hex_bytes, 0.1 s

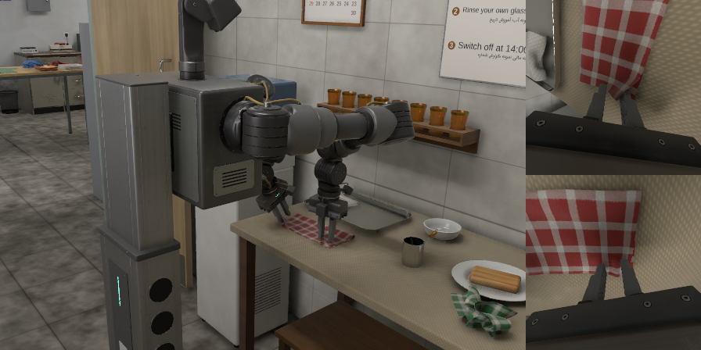R 207 662 1458, 0 100 0, 79 1 -61, 24. L 83 660 1610, 38 87 32, -67 50 -55, 23. Base. Camera 689, 1 31 95, 100 -2 0

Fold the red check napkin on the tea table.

7E581B7D9800800800C7D7FE8347C5800800800CAB800800800
